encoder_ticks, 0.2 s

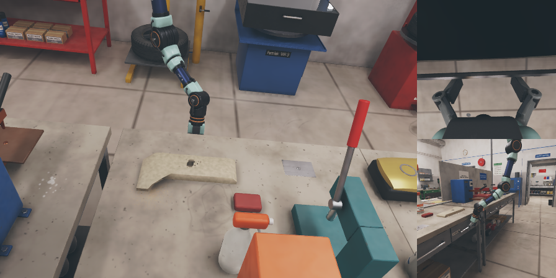R joints 20 9 53 -20 -47 55, 356 -192 38, 16 -33 -93, -89 -45 0, 95. Torso joints 447. Base. Camera 780 -1097 1001, -28 70 -66, 88 46 11
2278,2146,2653,1817,1509,2671,95,447,0,0,2048

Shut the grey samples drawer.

2277,2144,2654,1815,1511,2673,94,447,0,0,2048
